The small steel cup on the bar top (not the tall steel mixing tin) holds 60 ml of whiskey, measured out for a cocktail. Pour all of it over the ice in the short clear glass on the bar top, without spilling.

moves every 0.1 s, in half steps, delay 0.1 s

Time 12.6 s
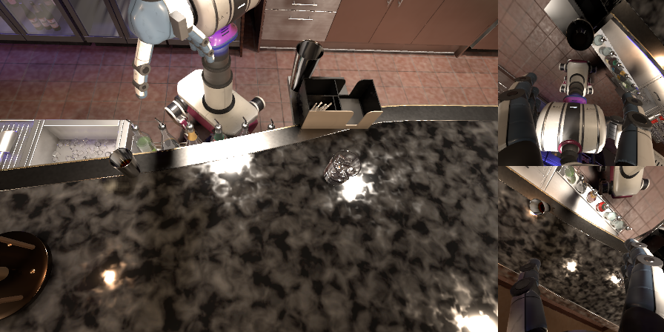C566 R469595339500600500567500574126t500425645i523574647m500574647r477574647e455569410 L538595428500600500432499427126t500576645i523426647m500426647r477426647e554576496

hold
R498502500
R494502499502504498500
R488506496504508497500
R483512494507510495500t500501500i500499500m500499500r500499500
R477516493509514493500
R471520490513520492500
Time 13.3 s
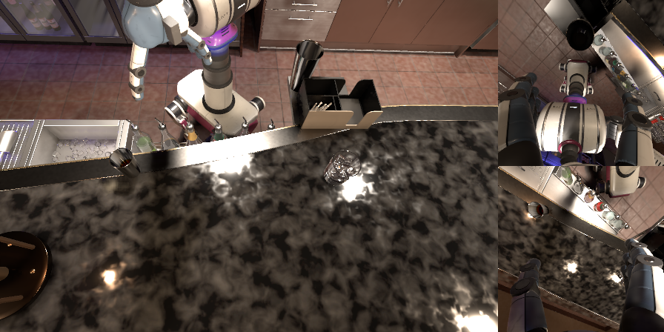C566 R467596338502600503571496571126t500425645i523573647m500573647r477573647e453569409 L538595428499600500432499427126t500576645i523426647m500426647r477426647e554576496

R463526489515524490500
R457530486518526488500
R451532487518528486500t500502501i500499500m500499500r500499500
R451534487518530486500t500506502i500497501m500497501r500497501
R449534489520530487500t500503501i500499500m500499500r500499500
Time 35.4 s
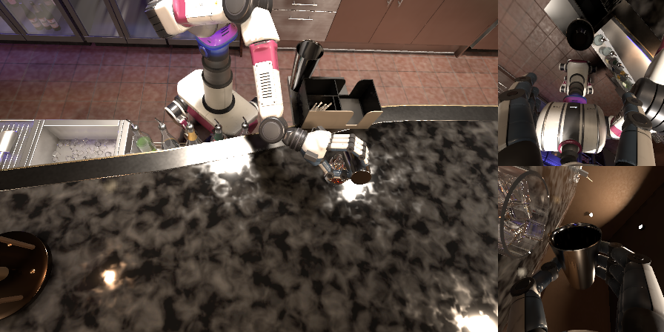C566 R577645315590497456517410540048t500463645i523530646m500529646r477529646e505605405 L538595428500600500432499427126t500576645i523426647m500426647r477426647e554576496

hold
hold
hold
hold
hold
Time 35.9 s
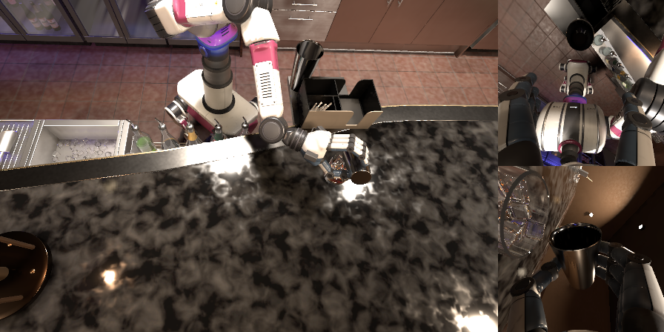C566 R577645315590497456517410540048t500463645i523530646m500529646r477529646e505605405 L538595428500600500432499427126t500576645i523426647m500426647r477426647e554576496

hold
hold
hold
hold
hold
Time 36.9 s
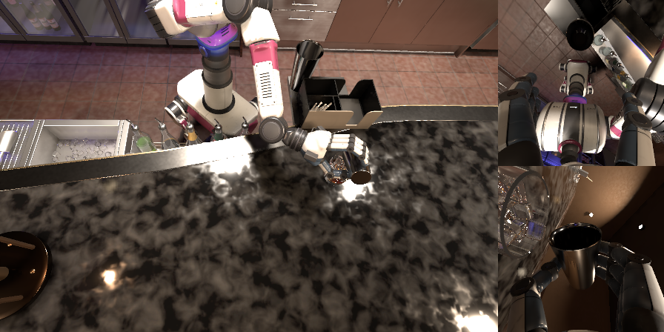C566 R577645315590497456517410540048t500463645i523530646m500529646r477529646e505605405 L538595428500600500432499427126t500576645i523426647m500426647r477426647e554576496

hold
hold
hold
hold
hold
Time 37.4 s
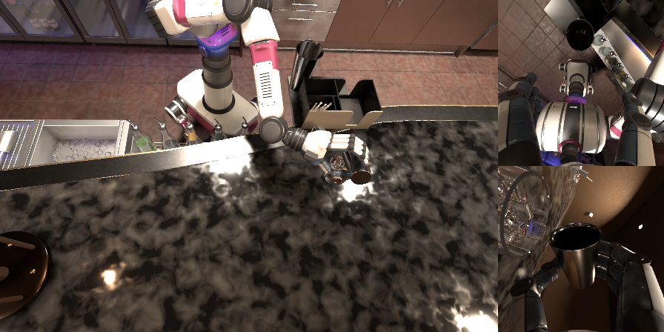C566 R577645315590497456517410540048t500463645i523530646m500529646r477529646e505605405 L538595428500600500432499427126t500576645i523426647m500426647r477426647e554576496

hold
hold
hold
hold
hold
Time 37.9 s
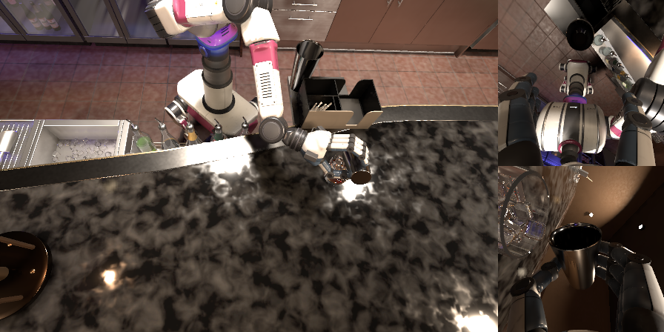C566 R577645315590497456517410540048t500463645i523530646m500529646r477529646e505605405 L538595428500600500432499427126t500576645i523426647m500426647r477426647e554576496

hold
hold
hold
hold
hold
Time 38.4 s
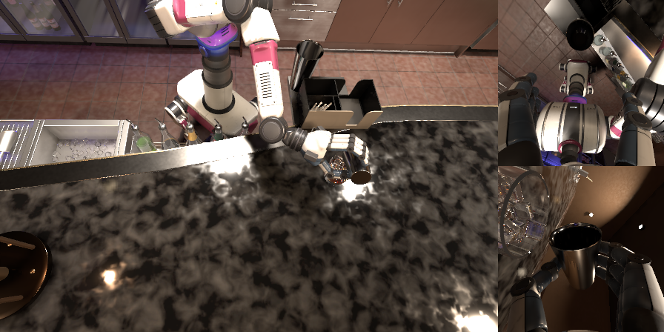C566 R577645315590497456517410540048t500463645i523530646m500529646r477529646e505605405 L538595428500600500432499427126t500576645i523426647m500426647r477426647e554576496

hold
hold
hold
hold
hold
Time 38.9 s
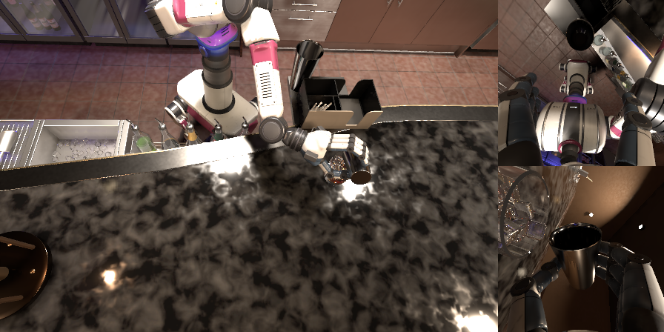C566 R577645315590497456517410540048t500463645i523530646m500529646r477529646e505605405 L538595428500600500432499427126t500576645i523426647m500426647r477426647e554576496

hold
hold
hold
hold
hold
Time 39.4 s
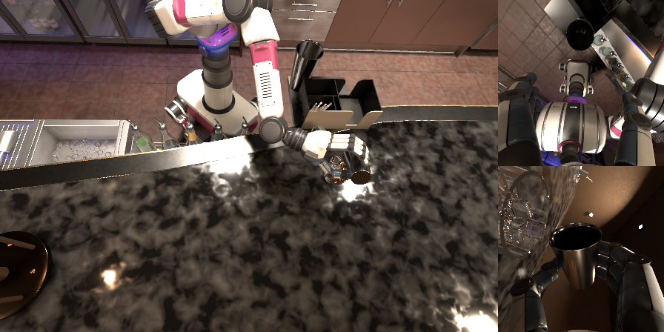C566 R577645315590497456517410540048t500463645i523530646m500529646r477529646e505605405 L538595428500600500432499427126t500576645i523426647m500426647r477426647e554576496

hold
hold
hold
hold
hold
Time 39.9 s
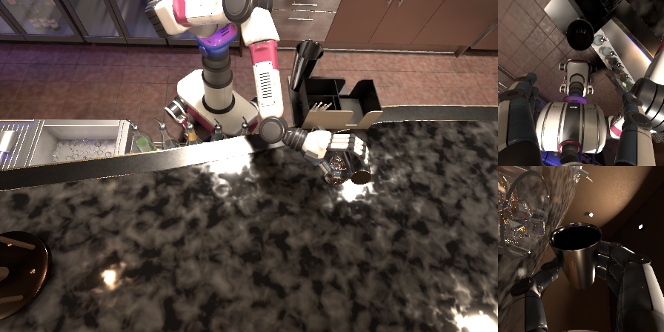C566 R577645315590497456517410540048t500463645i523530646m500529646r477529646e505605405 L538595428500600500432499427126t500576645i523426647m500426647r477426647e554576496

hold
R500500500502500500500
R500500498506500501500
R499500496510500501500
R497500494514502500500
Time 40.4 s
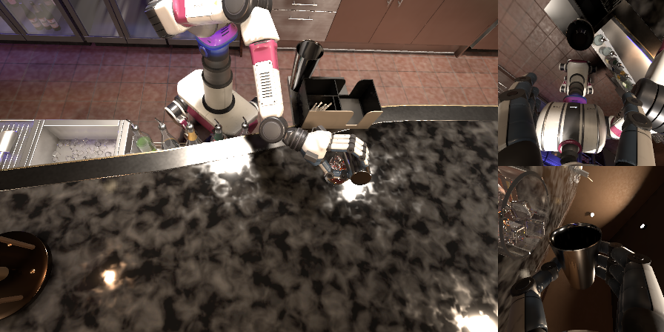C566 R577645314590499456517409537048t500463645i523530646m500529646r477529646e504605405 L538595428499600500432499427126t500576645i523426647m500426647r477426647e554576496

R497500492520502501500
R498500488526502501500
R496502485530502500500
R496504485534500501500
R496504485534500499500
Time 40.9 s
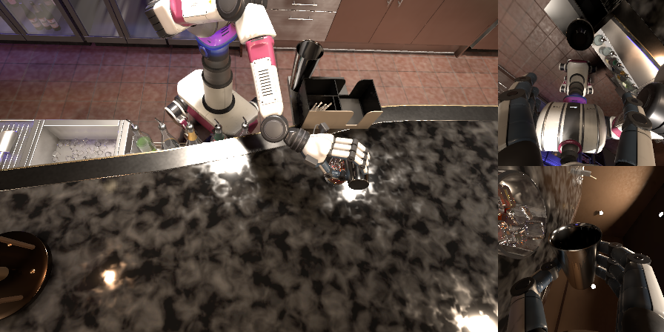C566 R576646311589509456518403516048t500463645i523530646m500529646r477529646e501602402 L538595428499600500432499427126t500576645i523426647m500426647r477426647e554576496

R496502487535500497500
R498502488535500497500
R500502488535500497500
R499504490533500494500
R499506492533500492500
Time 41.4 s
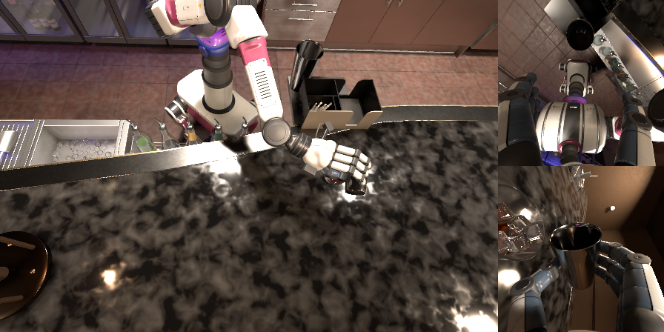C566 R576647308590520460515402484048t500463645i523530646m500529646r477529646e494600396 L538595428499600500432499427126t500576645i523426647m500426647r477426647e554576496

R499506492533500494500
R497506494533500494500
R497504496535500495500
R499504494535500495500
R499502490533500494500
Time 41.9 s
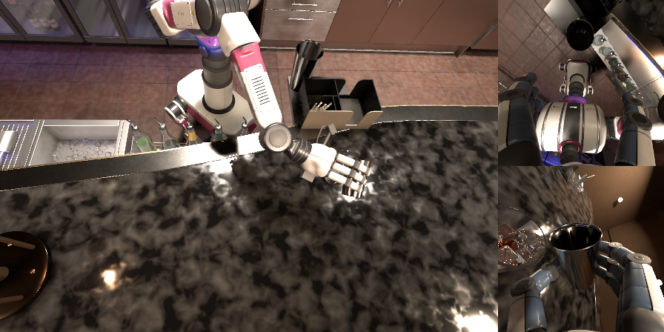C566 R576648306591526468509412454048t500463645i523530646m500529646r477529646e489601390 L538595428500600500432499427126t500576645i523426647m500426647r477426647e554576496

R498502488533500492500
R496502485533500492500
R496502483533498494500
R496502483533498494500
R496504481535500493500
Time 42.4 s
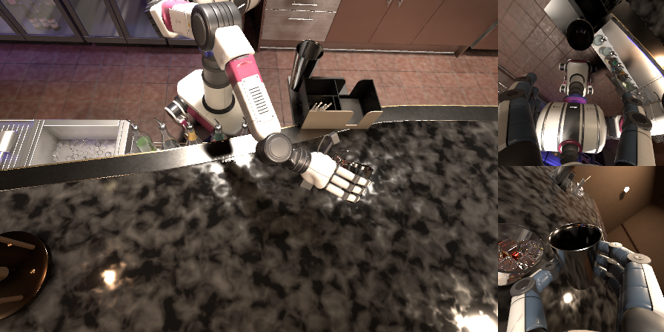C566 R575649303593530477505430429048t500463645i523530646m500529646r477529646e487606384 L538595428500600500432499427126t500576645i523426647m500426647r477426647e554576496

R498504484535502493500
R498504484533500494500
R498502486529500494500
R496502487527500494500
R497500492523500495500
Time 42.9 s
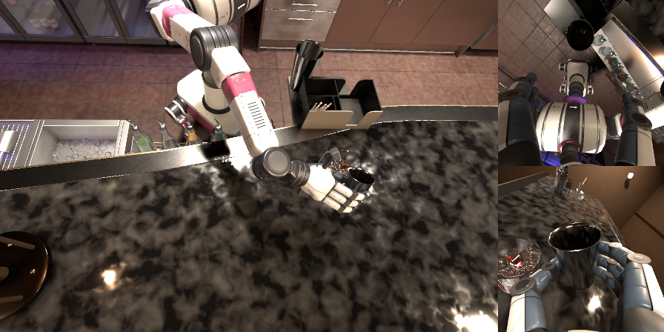C566 R574650298594530486501454411048t500463645i523530646m500529646r477529646e485616377 L538595428500600500432499427126t500576645i523426647m500426647r477426647e554576496

R497500494517500496500
R498500498510500497500
R500500498506500499500
hold
hold
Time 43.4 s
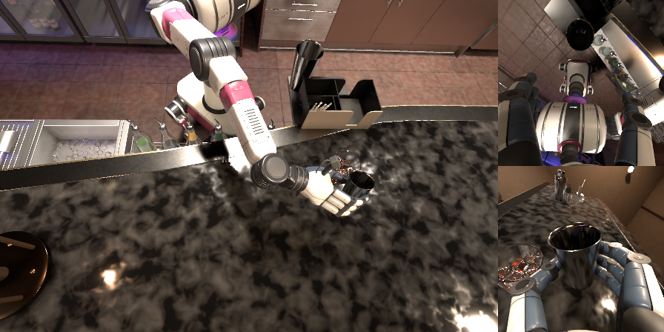C566 R574650297595530490500466406048t500463645i523530646m500529646r477529646e484621374 L538595428500600500432499427126t500576645i523426647m500426647r477426647e554576496

hold
hold
hold
hold
hold
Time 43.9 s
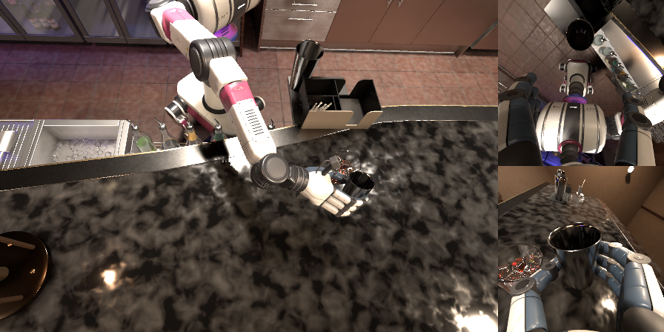C566 R574650297595529489500465406048t500463645i523530646m500529646r477529646e484622374 L538595428500600500432499427126t500576645i523426647m500426647r477426647e554576496

hold
hold
hold
hold
hold
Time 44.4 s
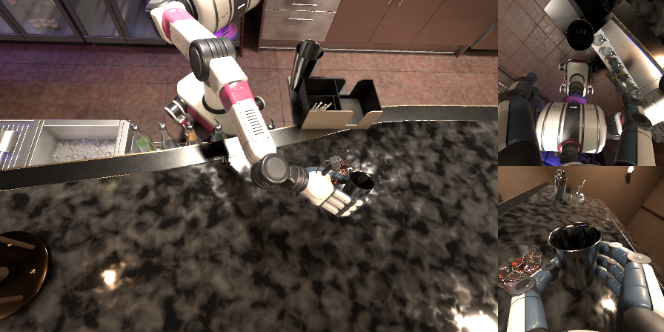C566 R574650297595529489500465406048t500463645i523530646m500529646r477529646e484622374 L538595428500600500432499427126t500576645i523426647m500426647r477426647e554576496

hold
R498500500502502500500
R494500499
R490500501502502498500
R484500500502504498500
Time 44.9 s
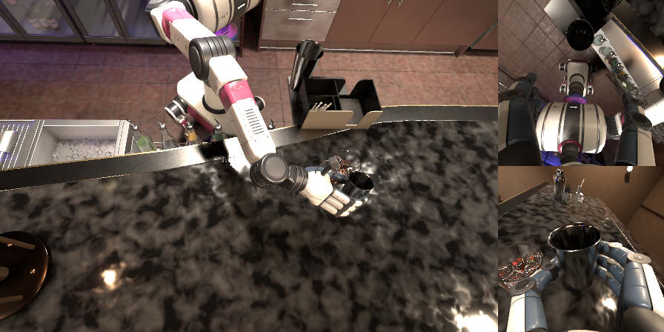C566 R573651297595529489499466406048t500463645i523530646m500529646r477529646e484621374 L538595428499600500432499427126t500576645i523426647m500426647r477426647e554576496

R478498499504506499500
R472498500506508499500e492464513
R464498499506508497500
R456500500506510497500
R445504503508512497500
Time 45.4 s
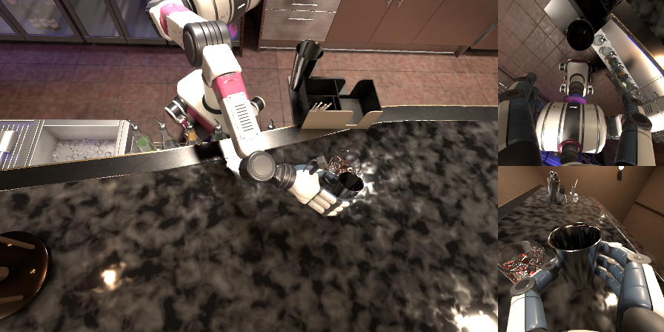C566 R566650297595528484492471405048t500463645i523530646m500529646r477529646e481613376 L538595428499600500432499427126t500576645i523426647m500426647r477426647e554576496

R435504503508512497500
R429500505508512497500
R423498506508512497500e460454511
R414498509508512497500e456454514
R408498510508512497500e448456511
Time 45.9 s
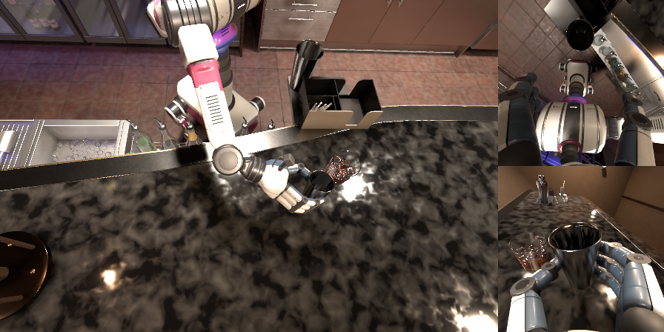C566 R547651298593526474480479404048t500463645i523530646m500529646r477529646e471599379 L538595428499600500432499427126t500576645i523426647m500426647r477426647e554576496

R406502512508512497500e444462509
R405504514508510497500e444466511
R405504518508510497500e446470511
R405502520508510497500e446470515
R403504517508508497500e444476513
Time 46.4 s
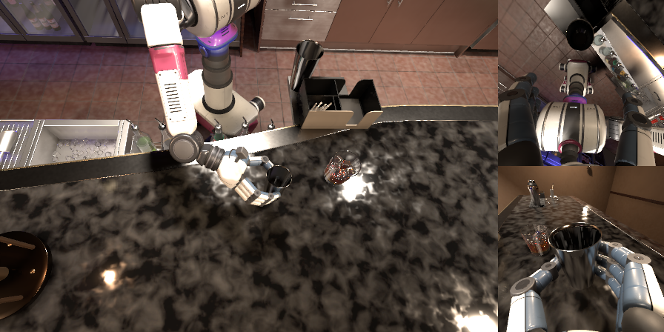C566 R521651302591525466468487406048t500463645i523530646m500529646r477529646e456589382 L538595428499600500432499427126t500576645i523426647m500426647r477426647e554576496

R401508515506508497500e444482511
R403510517506508499500e446482511
R404508521506506499500e448484513
R402506523506506499500e453486516
R398508523506506499500e484490514
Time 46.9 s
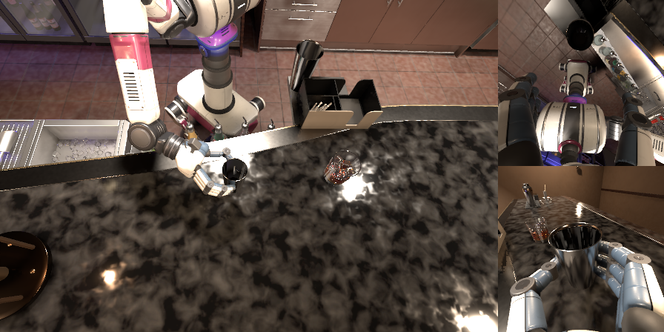C566 R495653307588525460461493408048t500463645i523530646m500529646r477529646e441583386 L538595428499600500432499427126t500576645i523426647m500426647r477426647e554576496

R398506523504506499500e519494507
R400506523504506499500e529500498
R398508521e501506492
R399512519502504498500e488512486
R403514517502504498500e488516482
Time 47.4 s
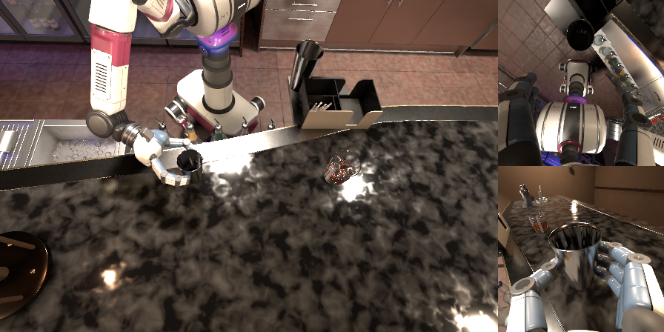C566 R467655314587525456456497410048t500463645i523530646m500529646r477529646e440582387 L538595428499600500432499427126t500576645i523426647m500426647r477426647e554576496

R412516521502502500500e478516483
R416516521502502500500e463514487
R417514519e457514488
R421516518502502500500e455516490
R427520516e457518490
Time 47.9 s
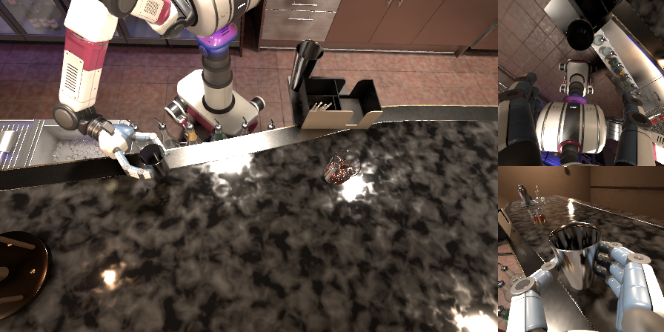C566 R444659319585525454453499412048t500463645i523530646m500529646r477529646e433585384 L538595428499600500432499427126t500576645i523426647m500426647r477426647e554576496

R435522516e459522486
R442522514e463524487
R448524513e465524487
R454524512e467524488
R464524509
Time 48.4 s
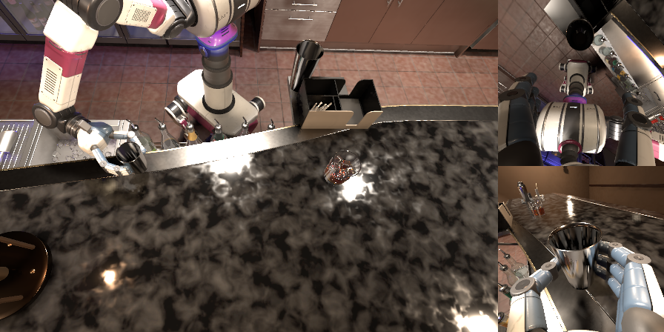C566 R428666323585525454453499412048t500463645i523530646m500529646r477529646e422591381 L538595428499600500432499427126t500576645i523426647m500426647r477426647e554576496

R471526506
R479526505
R485524504
R492520503
R496516501
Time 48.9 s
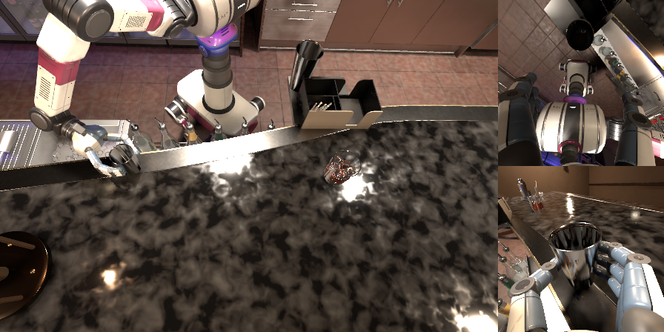C566 R421672325585525454453499412048t500463645i523530646m500529646r477529646e416596378 L538595428499600500432499427126t500576645i523426647m500426647r477426647e554576496

R498516500
R498512500
R500506500
R502502498
R502502498
